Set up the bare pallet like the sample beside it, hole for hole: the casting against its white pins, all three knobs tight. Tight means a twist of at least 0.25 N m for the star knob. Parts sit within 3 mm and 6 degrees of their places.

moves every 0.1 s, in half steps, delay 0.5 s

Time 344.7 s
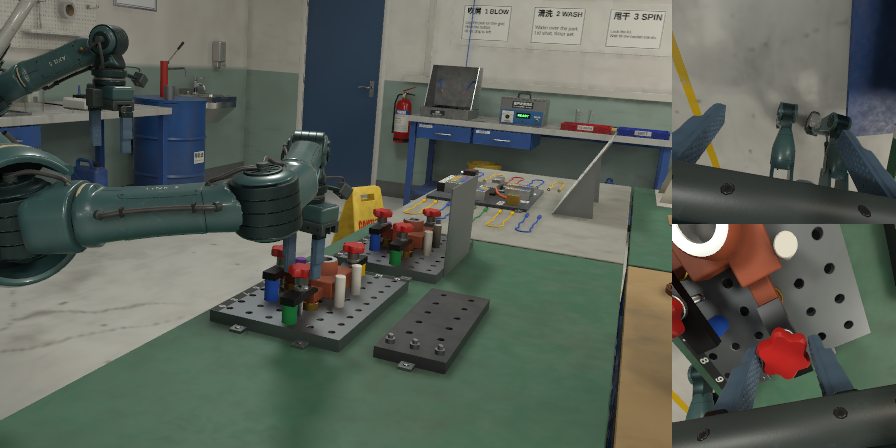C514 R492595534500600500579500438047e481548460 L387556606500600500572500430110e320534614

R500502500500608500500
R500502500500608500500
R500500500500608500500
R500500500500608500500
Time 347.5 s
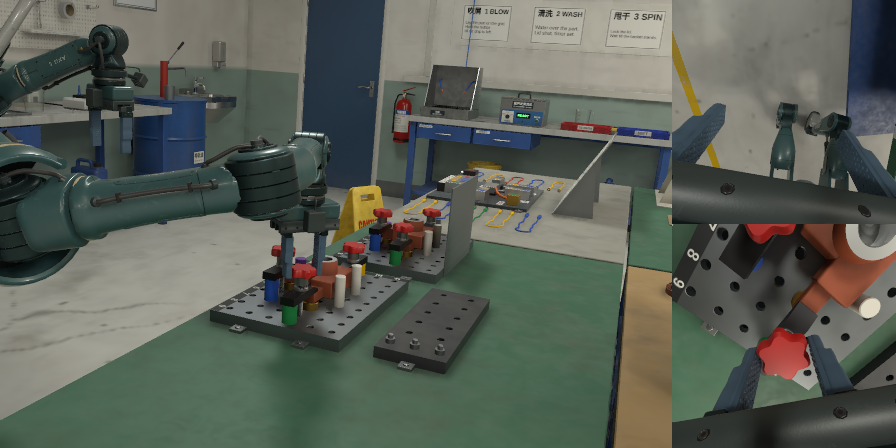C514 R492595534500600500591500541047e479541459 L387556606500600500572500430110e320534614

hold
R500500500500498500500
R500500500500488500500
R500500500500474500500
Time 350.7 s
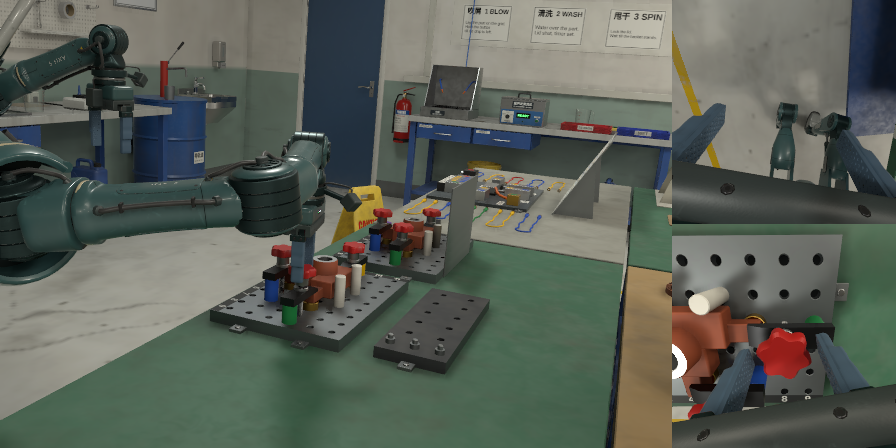C514 R492595534500600500499500400062e480547460 L387556606500600500572500430110e320534614

R500498500500472500500
R500500500
hold
R500502500500500500460
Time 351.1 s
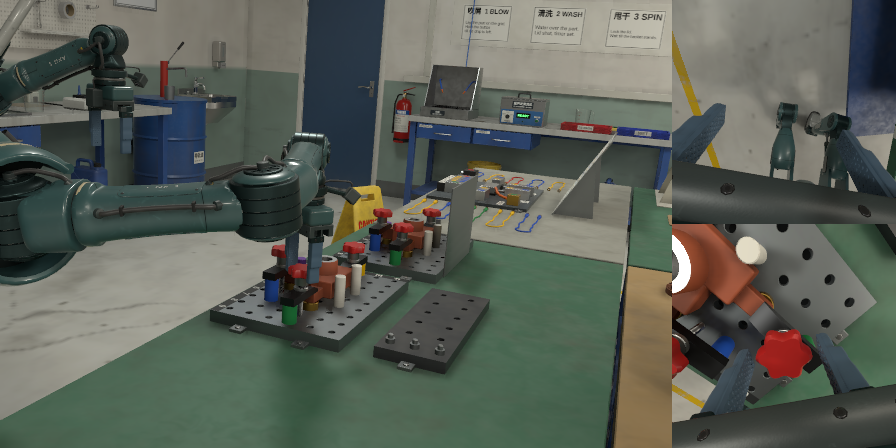C514 R492595534500600500567500426062e480547460 L387556606500600500572500430110e320534614

R500500500500500500460
R500500500500500500460
hold
hold
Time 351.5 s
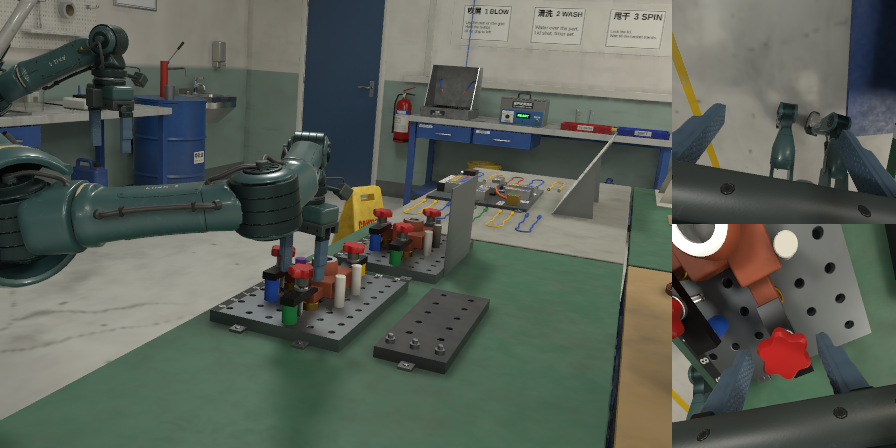C514 R492595534500600500580500440062e480547460 L387556606500600500572500430110e320534614

hold
R500500500500500500460
R500500500500500500460
R500500500500500500490
R500500500500500500490
R500500500500504500490
R500500500500524500500
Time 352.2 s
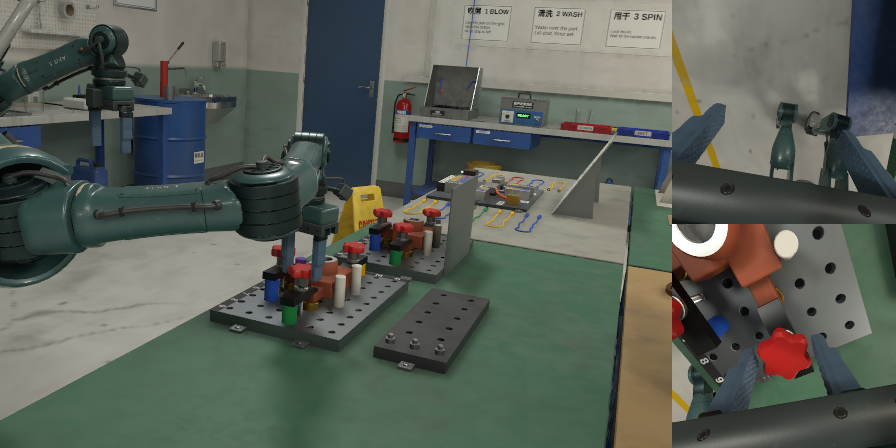C514 R492595534500600500580500440048e480547460 L387556606500600500572500430110e320534614

R500500500500548500500
R500500500500576500500
R500500500500596500500
R500500500500606500500e500492500
R500500500500608500500e500490500
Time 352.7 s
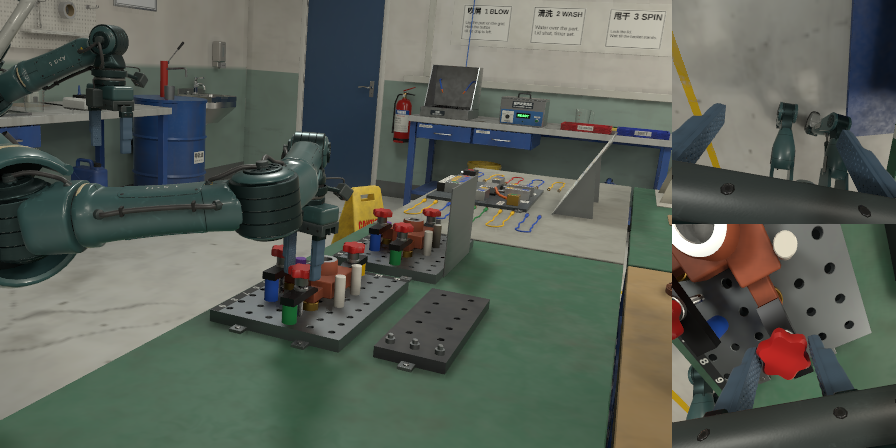C514 R492595534500600500578500437047e480547460 L387556606500600500572500430110e320534614

R500500500500608500500e499494502
R500500500500608500500e499496502
R500500500500610500500e499496502
R502500501500610500500e500496500
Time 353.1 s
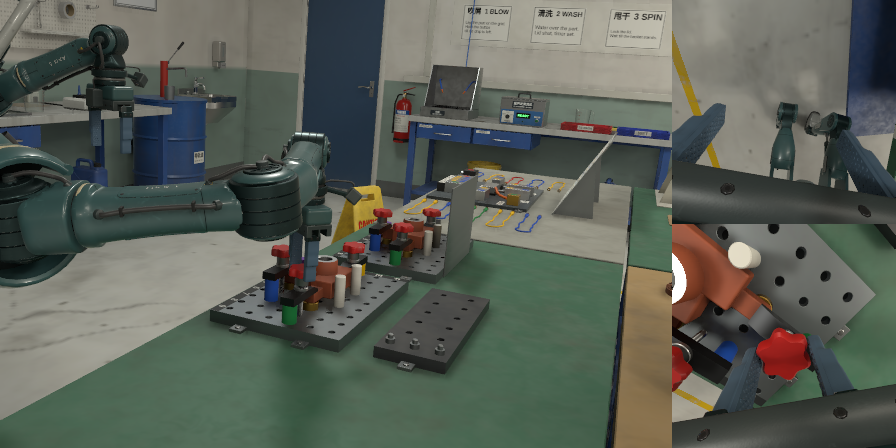C514 R492595534500600500529500404047e480547460 L387556606500600500572500430110e320534614

R502500501500608500500e500496500
R500500500500608500500e498494499
R500500500500608500500e498496499
R501500498500608500500e498496499
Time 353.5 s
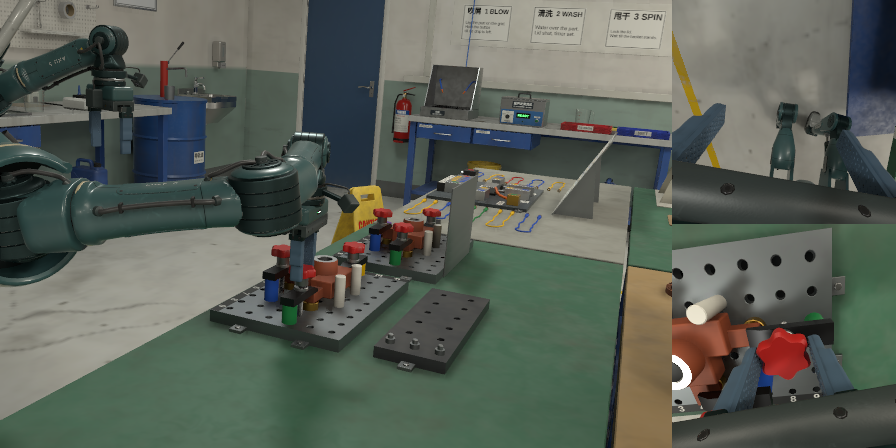C514 R492595534500600500451500413047e480545460 L387556606500600500572500430110e320534614

R500500500500608500500e498494499
R500500500500610500500e500494500
R500500500500610500500
R500500500500608500500
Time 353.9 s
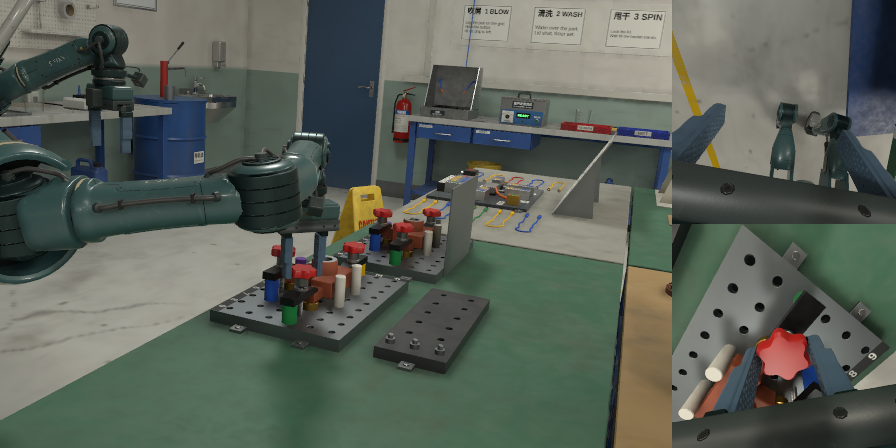C514 R492595533500600500403500476047e480545460 L387556606500600500572500430110e320534614

R500500500500608500500
R500500500500608500500
R500500500500608500500e498490499
R500500500500610500500e498488499
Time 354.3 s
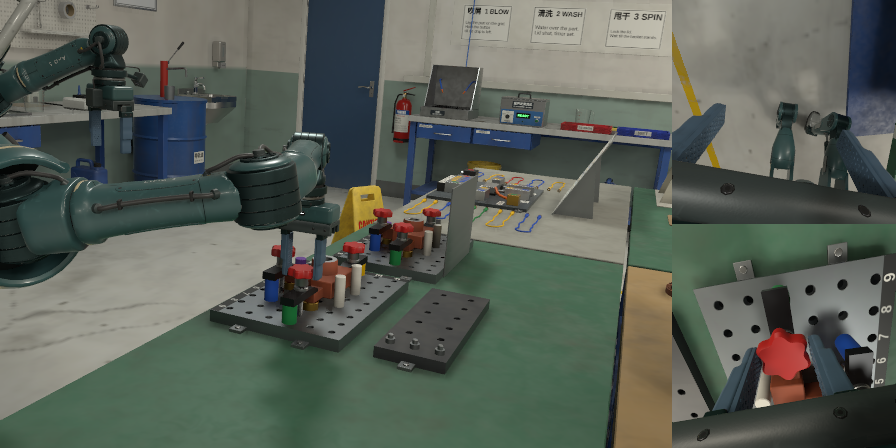C514 R492595534500600500416500554047e480543460 L387556606500600500572500430110e320534614

R500500500500610500500e498492499
R500500500500608500500e498494499
R500500500500608500500
R500500500500604500500
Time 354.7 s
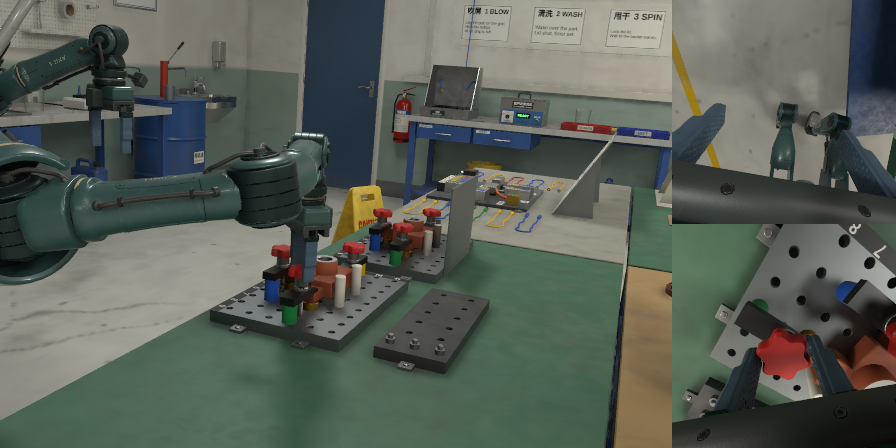C514 R491595534500600500480500598047e480542460 L387556606500600500572500430110e320534614

R500500500500582500500
R500500500500558500500
R500500500500530500500
R500500500500510500500
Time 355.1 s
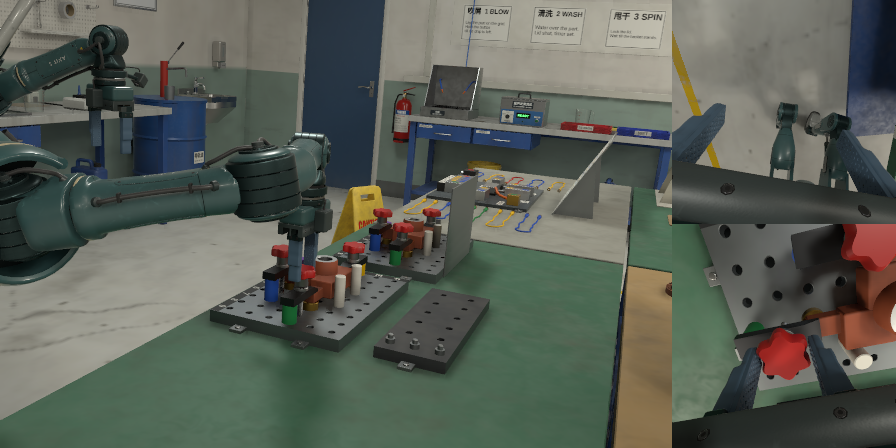C514 R492595534500600500557500582047e479541460 L387556606500600500572500430110e320534614

hold
hold
R500500500500500500515
hold
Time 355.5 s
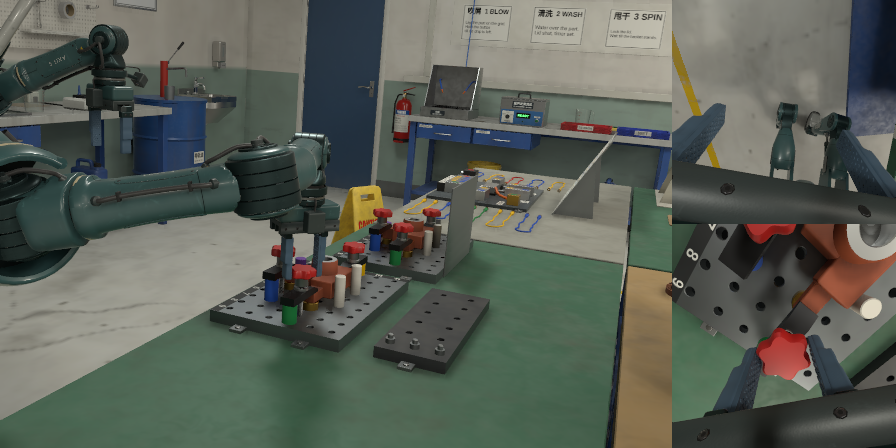C514 R492595534500600500592500540047e479541460 L387556606500600500572500430110e320534614

hold
hold
R500500500500494500500
R500500500500482500500
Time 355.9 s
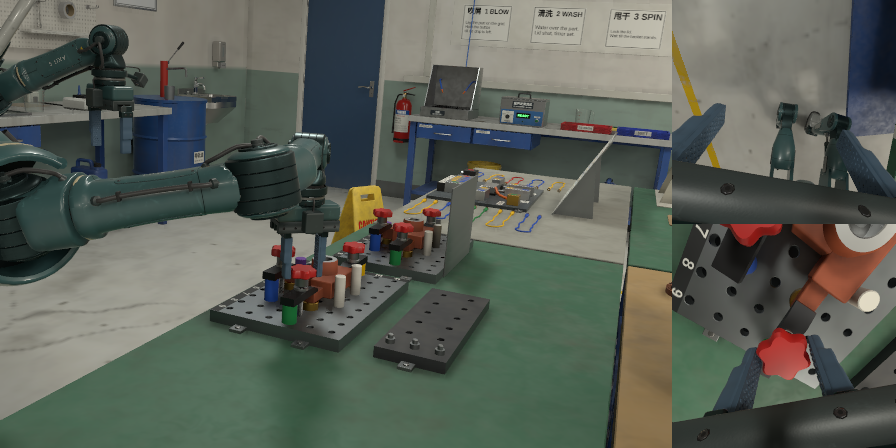C514 R492595534500600500592500539050e479541460 L387556606500600500572500430110e320534614

R500500500500462500500
R500500500500438500500
R500500500500418500500
R500500500500404500500e499500497
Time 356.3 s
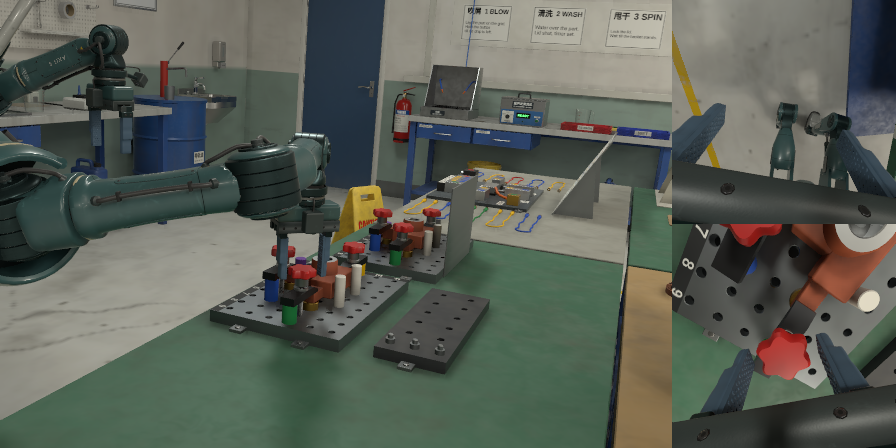C514 R492595534500600500592500540062e479541460 L387556606500600500572500430110e320534614

R500500500501398498500e499498497
R500498500501396498500
R500498500500396500500
R500500500500396500500
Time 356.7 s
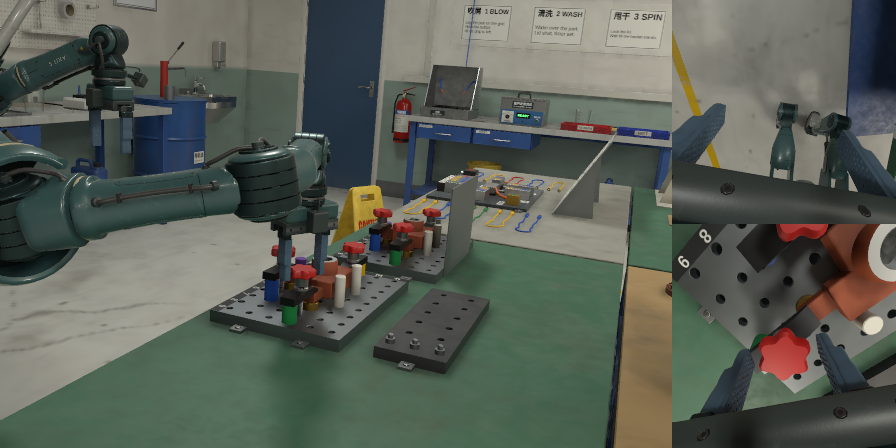C514 R491595534500600500567500575062e480542460 L387556606500600500572500430110e320534614

R500502500500396500500
R500502500500396500500
R500500500500398500500e500500500
R500498500500398500500e500498500
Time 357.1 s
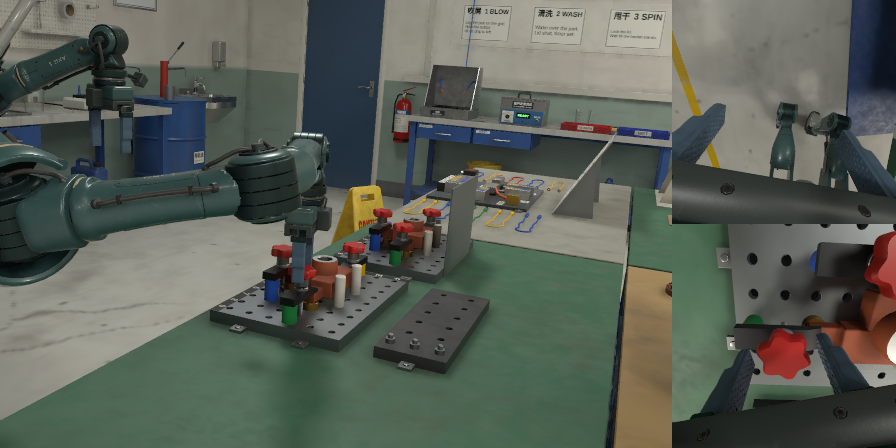C514 R491595534500600500496500600062e480542459 L387556606500600500572500430110e320534614

R500500500500396500500e500502500
R500502500500396500500
R500500500500396500500
R500500500500396500500
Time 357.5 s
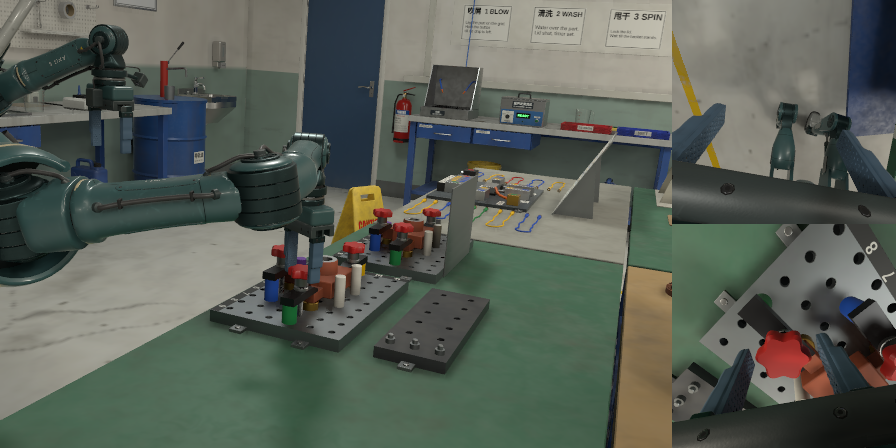C514 R491595534500600501428499569062e480544459 L387556606500600500572500430110e320534614

R500500500500396500500
R500500500500396500500
R498500499500396500500e500498500
R500500500500396500500
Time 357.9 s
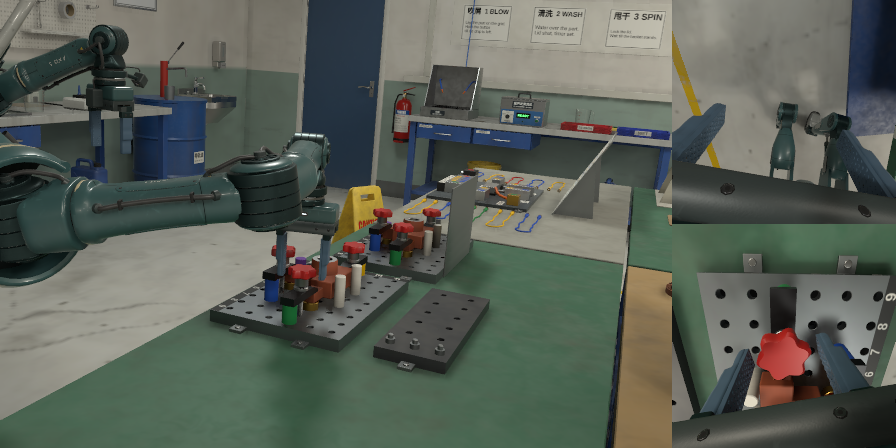C514 R492595534500600500400500498062e480545460 L387556606500600500572500430110e320534614

R500500500500398500500
R500502500500398500500
R500500500500396500500
R500500500500396500500
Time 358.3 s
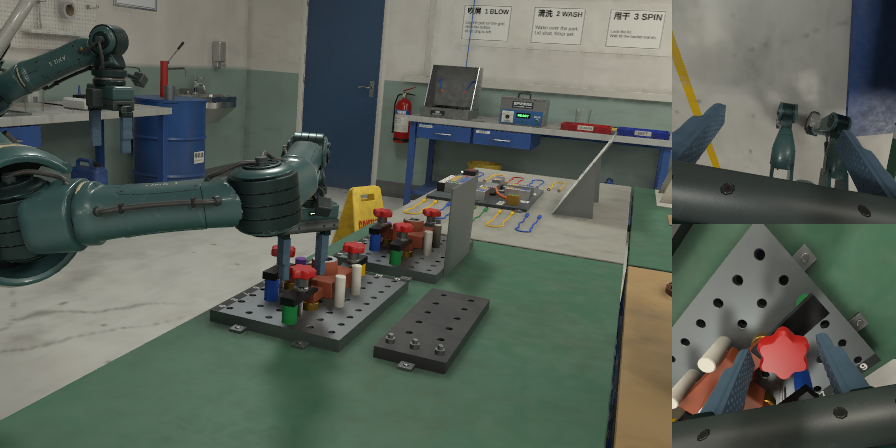C514 R492595534499600500430500429062e480546460 L387556606500600500572500430110e320534614

R500500500500396500500e500498500
R501500498500396500500
R500500500500408500500
R500502500500432500500
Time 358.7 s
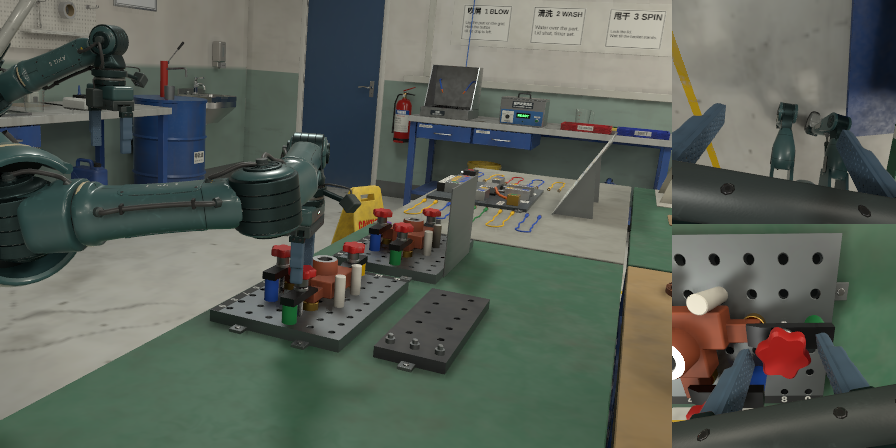C514 R492595534500600500499500400062e480547460 L387556606500600500572500430110e320534614

R502500501500458500500
hold
hold
hold
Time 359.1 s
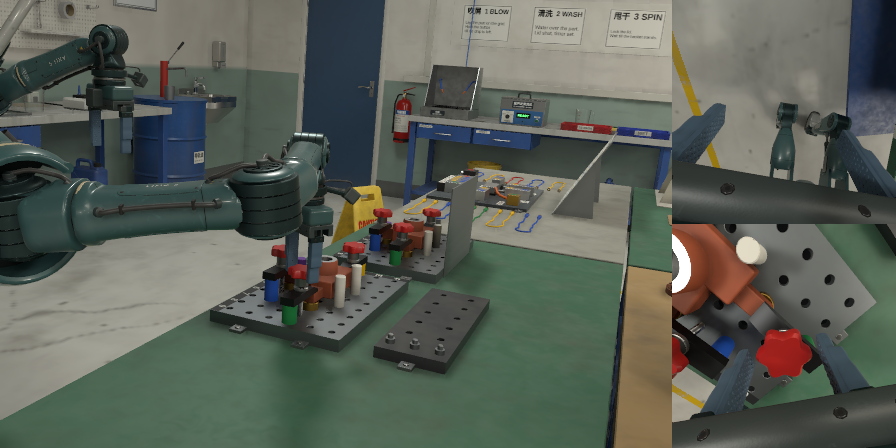C514 R492595534500600500567500426062e481547460 L387556606500600500572500430110e320534614

R500500500500500500460
R500500500500500500460
R500500500500500500460
R500500500500500500460
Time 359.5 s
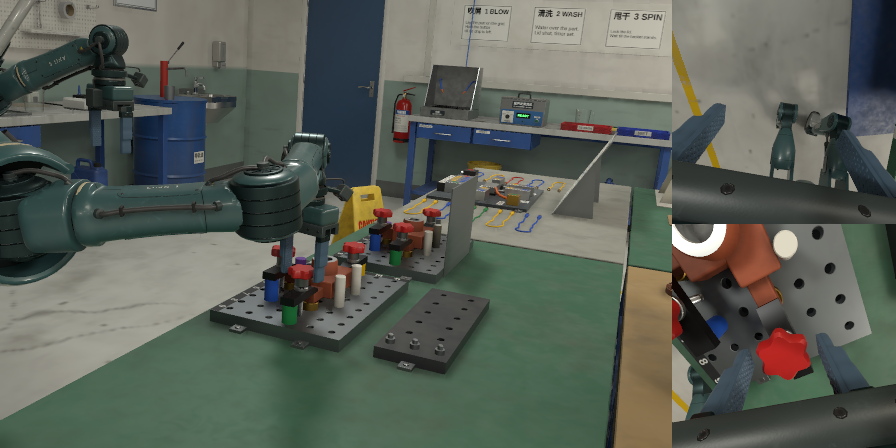C514 R492595534500600500580500439062e481548460 L387556606500600500572500430110e320534614

R500500500500500500490
R500500500500500500490
R500500500500512500490
R500500500500534500500
R500500500500562500500
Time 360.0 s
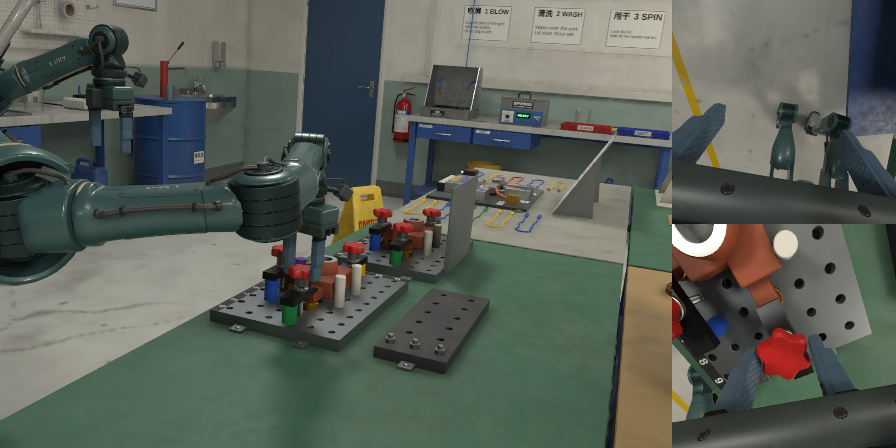C514 R492595534500600500580500440048e481548460 L387556606500600500572500430110e320534614

R500500500500588500500
R500500500500604500500e498490499
R498500499500608500500
R500500500500608500500
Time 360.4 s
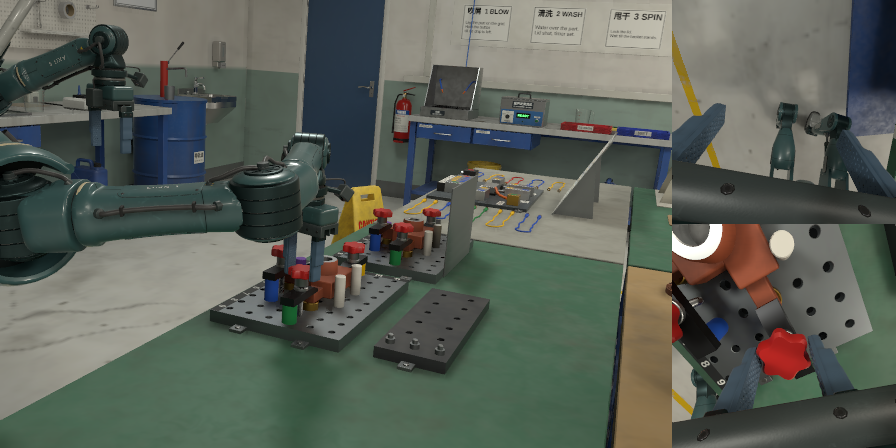C514 R492595534500600500572500431047e481548460 L387556606500600500572500430110e320534614

R500500500500608500500
R500500500500610500500
R500500500500608500500
R500500500500608500500e498490499
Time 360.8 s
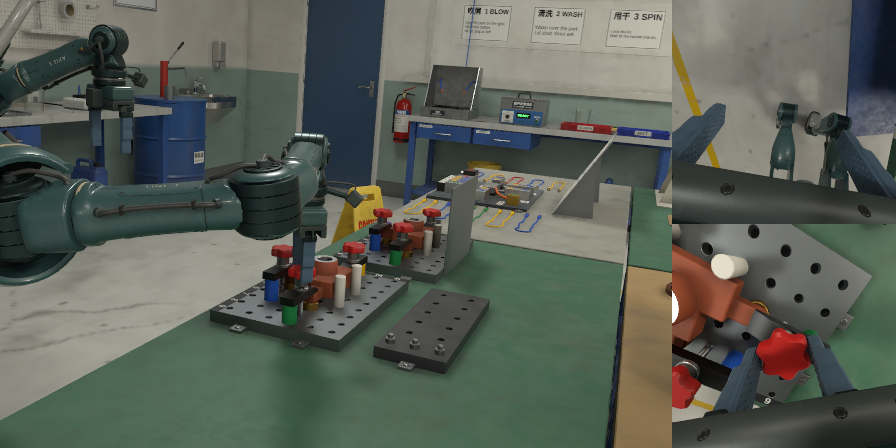C514 R492596534500600500509500400047e480546460 L387556606500600500572500430110e320534614

R500500500500608500500
R500500500500610500500
R500500500500610500500
R500500500500608500500
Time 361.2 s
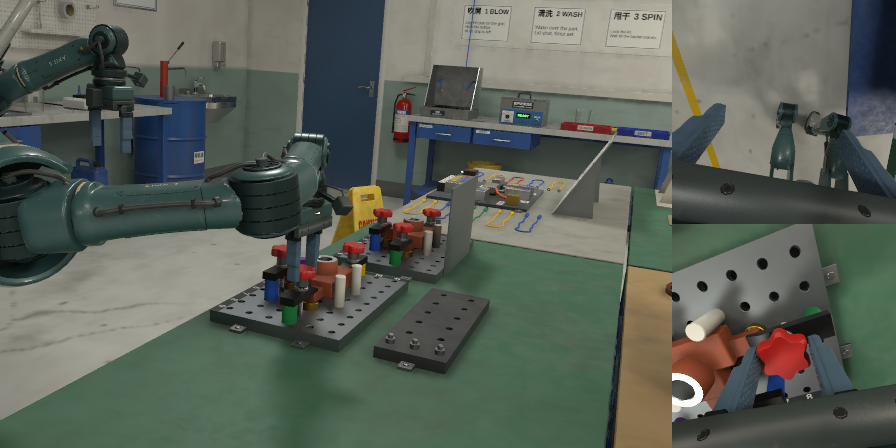C514 R492596534500600500434500425047e480546460 L387556606500600500572500430110e320534614

R500500500500608500500e498492499
R500500500500608500500e498490499
R499500502500608500500e500492500
R499500502500610500500e500494500
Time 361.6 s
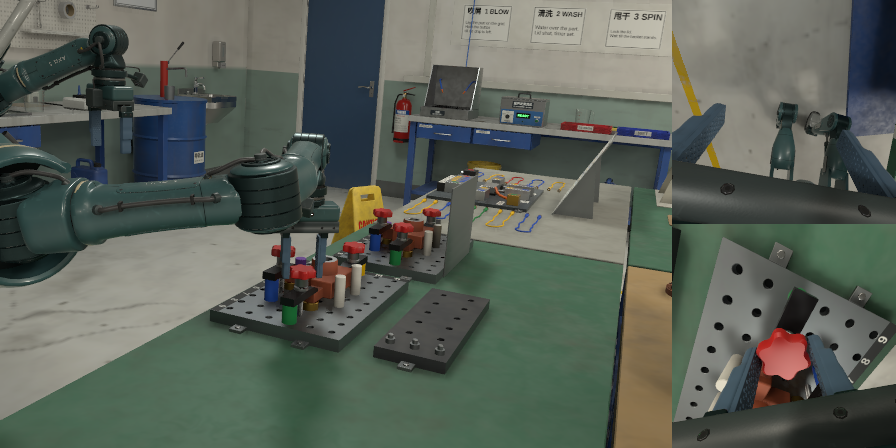C514 R492596533500600500400500496047e480545460 L387556606500600500572500430110e320534614

R499500502500608500500e498494499
R499500502500608500500e498496499
R500500500500608500500e498494499
R500500500500608500500
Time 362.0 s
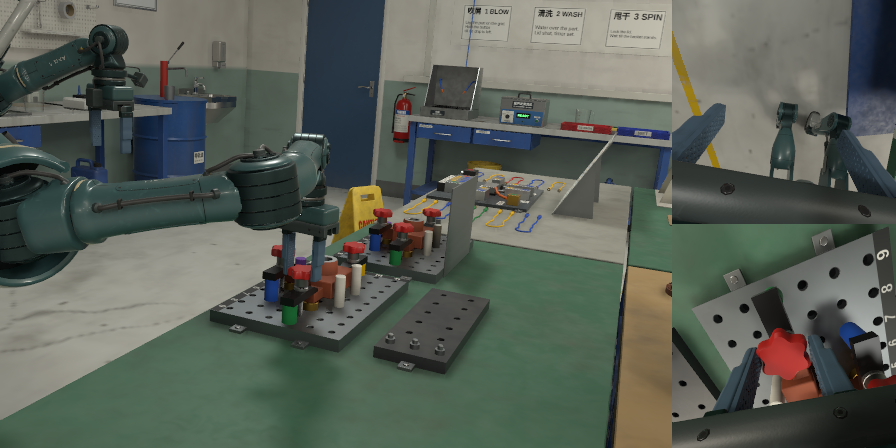C514 R491596534500600500428500569047e480543460 L387556606500600500572500430110e320534614

R500500500500610500500
R500500500500610500500
R500500500500608500500
R500500500500594500500
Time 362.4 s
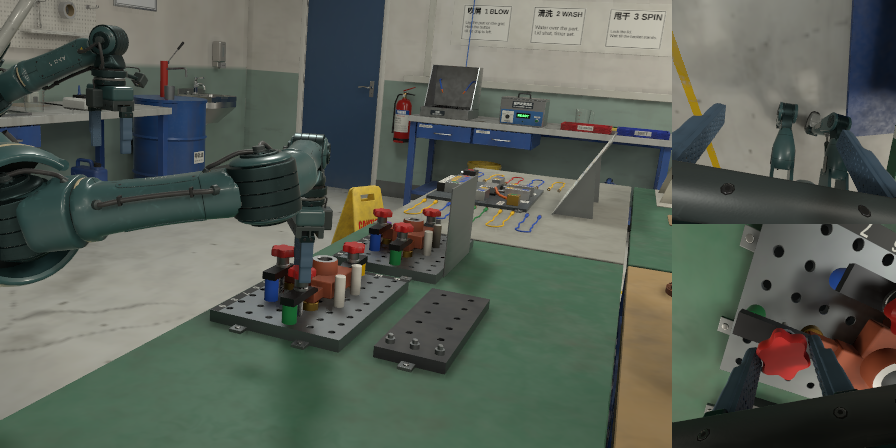C514 R491596534500600500500500600047e480542460 L387556606500600500572500430110e320534614

R500500500500570500500
R500500500500542500500
R500500500500518500500e498492499
hold
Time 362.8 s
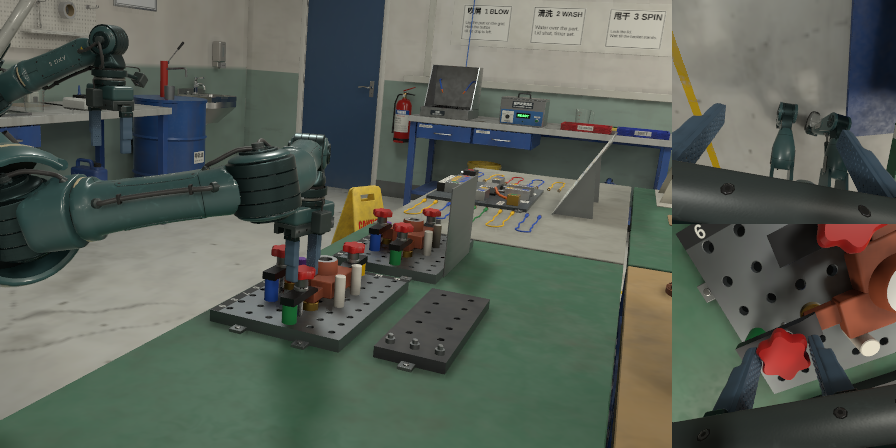C514 R492596534500600500573500569047e480542460 L387556606500600500572500430110e320534614

hold
R500500500500500500515
hold
hold
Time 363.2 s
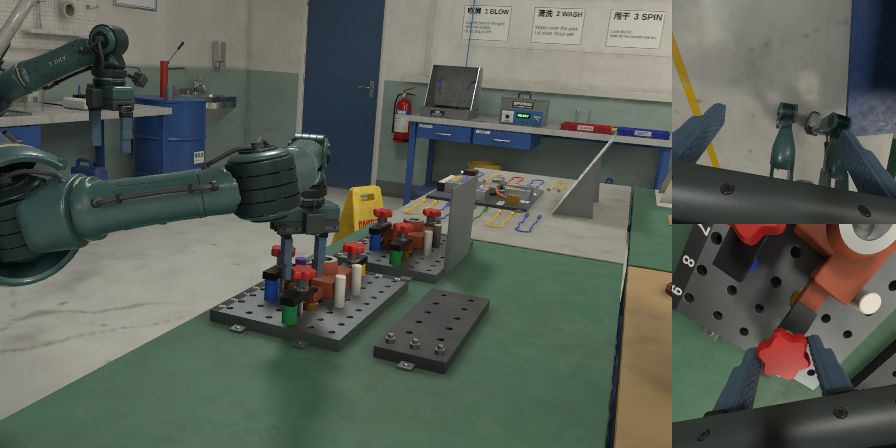C514 R492596534500600500592500539047e479541460 L387556606500600500572500430110e320534614

hold
R500500500500498500500
R500500500500488500500
R500500500500474500500
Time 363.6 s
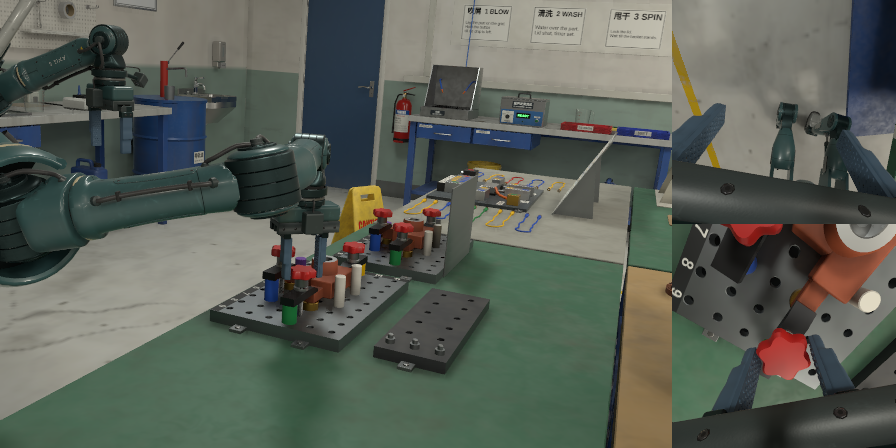C514 R492596534500600500592500539058e479540460 L387556606500600500572500430110e320534614

R500500500500450500500
R500498500500428500500
R500500500500410500500
R500500500500400500500
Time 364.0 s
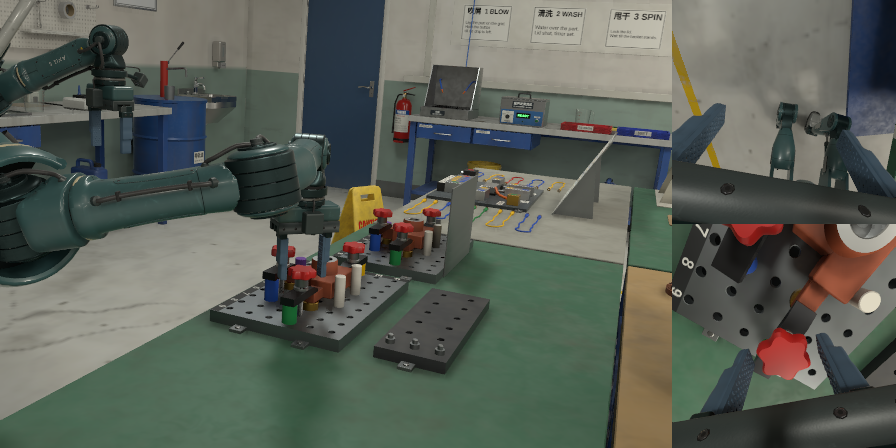C514 R492596534500600500591500542062e479540460 L387556606500600500572500430110e320534614

R500500500500398500500
R500500500501398498500e501500498
R498502499500396500500e501500498
R500500500500396500500e500502500
